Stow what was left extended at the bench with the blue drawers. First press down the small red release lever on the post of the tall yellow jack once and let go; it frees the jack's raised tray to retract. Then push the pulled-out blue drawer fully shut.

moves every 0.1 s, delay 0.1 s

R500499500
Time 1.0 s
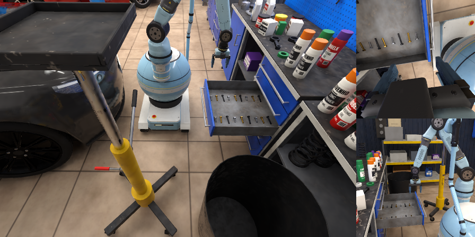C549 R576667524500600500400500500094e531507535

R498497496500500499500
R495494489499500498494
R491491479499500497500
R488488471499500496494
R485486464498500495500
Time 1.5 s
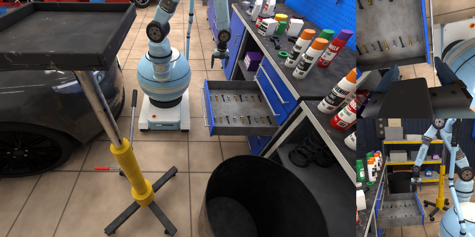C549 R573664516504600499400504500082e525504530

R484484461496500494493
R482483458496500494500
R481483457496500495494
R480484458495500495500
R481484460494501495494
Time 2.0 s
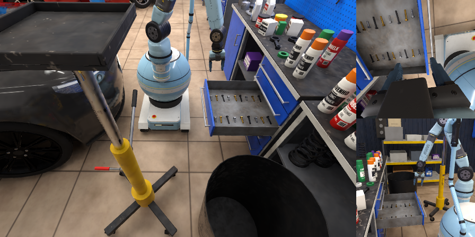C549 R564656496514599493401514499069e513499524

R480484460494501496500
R478484459494500497494
R476484459494500497500
R475484460493501497494
R473484462493501498500
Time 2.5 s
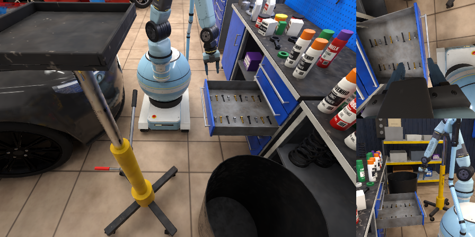C549 R553648474521596482402521498052e499496520

R471485462493501499494
R469486462493501499500
R468486464493501500493
R466485466493501500500
R466486468493501501494
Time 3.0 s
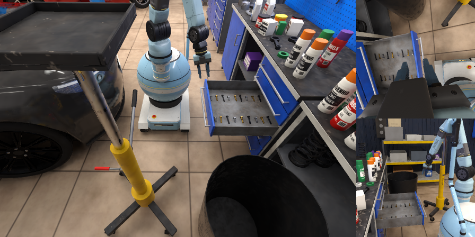C549 R535640452522592469403523497037e486493518

R464486469493501501500
R464486471493501502494
R461487471493501502500
R460488473493501503494
R457489473493501503500
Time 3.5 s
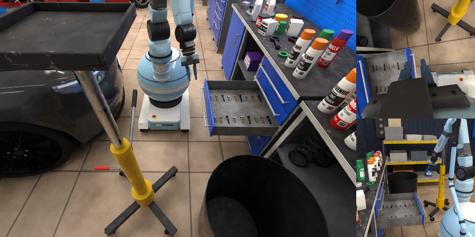C549 R518635438520589459402520496021e479491519

R459490475493502503494
R456491476494502504500
R456489477494501504495
R453488478494502504500
R454488481494502505495
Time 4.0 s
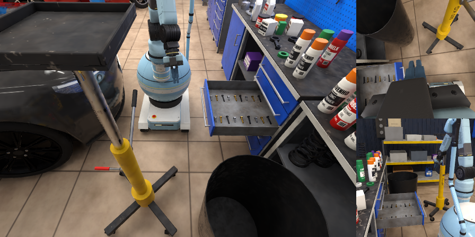C549 R495630424513585448401513496005e472491519

R455489484494502505500
R454491486494502505500
R452493487495502506500
R451494488495502506500
R450494488494502506500
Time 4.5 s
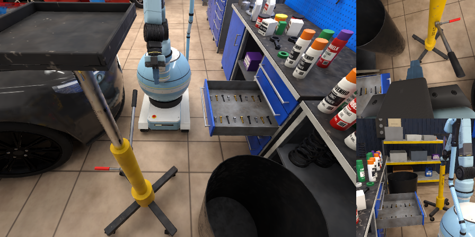C549 R468626415503579439400503499000e467491519

R451495488494502506500
R451497488495502506500e499504487
R450499488495502505500
R452502489494502505500
R452505489493502505500
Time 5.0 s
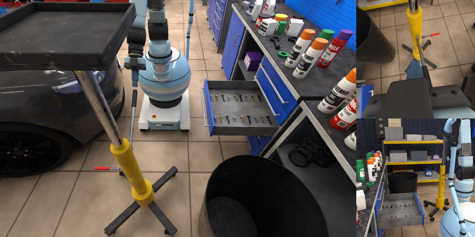C549 R444625409494573432400494502000e465492514

R455507488493502504500
R454510487493502503500
R455514486492501502500
R457516485492501502500
R458517484492501501500
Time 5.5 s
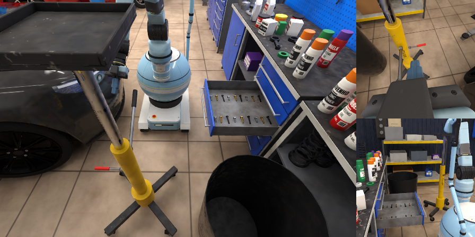C549 R420631402489563423401489506000e459498498

R460517484491500500500
R462518484491500500500
R466518485492500500500
R473515488493499499500
R480511492495499499500e486519479
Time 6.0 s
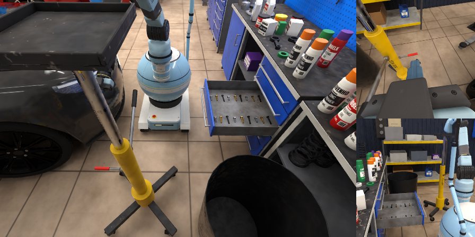C549 R400642393488552415401490507000e447511478

R489506495497500500500e494512487
R496501497
hold
R500498501
hold
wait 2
